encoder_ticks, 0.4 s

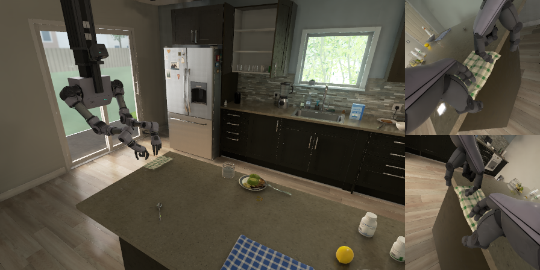R joints 30 -16 68 10 -69 -36, 614 -63 42, -2 4 -100, 76 65 1, 48, tips 15 15 125, 23 78 126, 5 78 125, -11 40 66, -27 38 60. L joints 32 -16 64 8 -65 -31, 631 61 42, -2 -5 -100, -82 58 -1, 48, tips 15 -15 125, 23 -78 125, 5 -78 125, -11 -41 66, -27 -38 59. Torso joints 600. Base. Camera 1837 -1108 852, -49 79 -37, 85 53 0
2394,1871,2819,2160,1260,1637,48,15,15,125,23,78,126,5,78,125,-11,40,66,-27,38,60,2418,1870,2774,2137,1307,1698,48,15,-15,125,23,-78,125,5,-78,125,-11,-41,66,-27,-38,59,600,0,0,2048

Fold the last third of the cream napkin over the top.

2394,1871,2819,2161,1259,1637,49,15,15,125,23,78,126,5,79,126,-11,39,66,-27,38,60,2418,1870,2773,2136,1307,1699,48,15,-15,125,23,-78,125,5,-78,125,-11,-41,65,-27,-38,59,600,1,0,2049
